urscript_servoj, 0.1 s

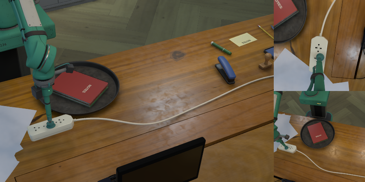R joints 4 44 11 65 -20 71 55, 730 -51 92, -1 0 -100, 98 19 -1, 0. Torso joints 530. Camera 1750 -346 1148, -64 41 -65, 51 86 4
servoj([0.0755, 0.7705, 0.1906, 1.1350, -0.3433, 1.2361, 0.9600])
rq_move(255)
set_torso([0.530])

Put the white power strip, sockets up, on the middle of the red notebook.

servoj([0.0646, 0.7314, 0.2080, 1.1744, -0.3359, 1.2131, 1.0136])
